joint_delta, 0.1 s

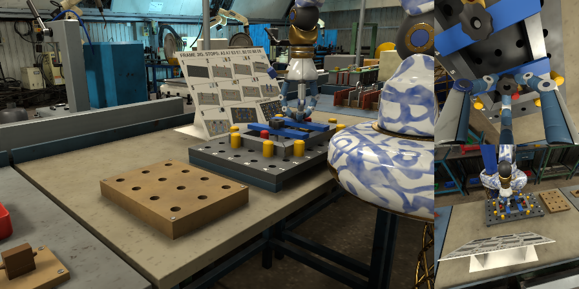R joints 49 16 -13 133 7 31 30, 222 -287 100, 0 -1 -100, -12 -99 0, 32, tips 0 -24 146, 21 12 146, -21 12 146. Torso joints 594. Base. Camera 432 638 298, 2 -96 -29, -100 -1 -2

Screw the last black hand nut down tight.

R467504466497517502753485t500518491i476486486m523488487 B500500500
